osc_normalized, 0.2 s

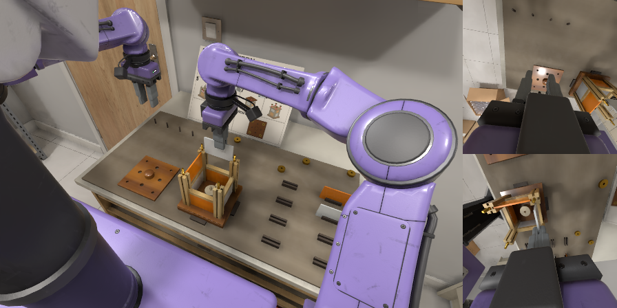R 448 57 208, 0 0 -100, 100 -1 0, 2. L 521 342 216, 0 0 -100, 0 -100 0, 32. Base. Camera 39 -136 626, 65 26 -71, 40 -92 3

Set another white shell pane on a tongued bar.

[0.002, -0.003, -0.089, 0.000, 0.000, 0.000, 1.00, 0.000, 0.000, 0.000, 0.000, 0.000, 0.000, 0.32, 0.000, 0.000, 0.000]
